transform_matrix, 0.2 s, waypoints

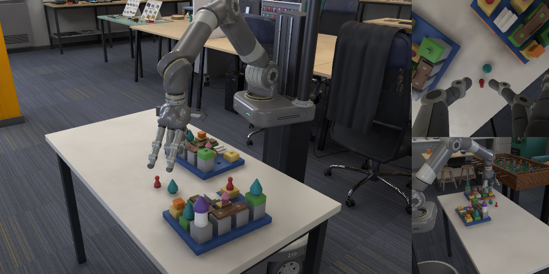R 569 370 140, 2 -1 -100, 63 78 1, 36, tips 0 -31 176, 30 125 157, 0 28 178, -30 125 157. Base. Camera 854 1399 684, -32 -85 -42, -94 35 0
matrix: -0.777 0.629 0.019 0.569 0.629 0.777 -0.007 0.370 -0.019 0.006 -1.000 0.140; gripper: 0.036; thumb: 0.000 -0.031 0.176; index: 0.030 0.125 0.157; middle: 0.000 0.028 0.178; ring: -0.030 0.125 0.157
base: 0.000 0.000 0.000

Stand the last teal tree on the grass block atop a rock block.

matrix: -0.668 0.744 0.008 0.582 0.744 0.668 -0.006 0.381 -0.010 0.002 -1.000 0.129; thumb: 0.000 -0.031 0.175; index: 0.030 0.124 0.157
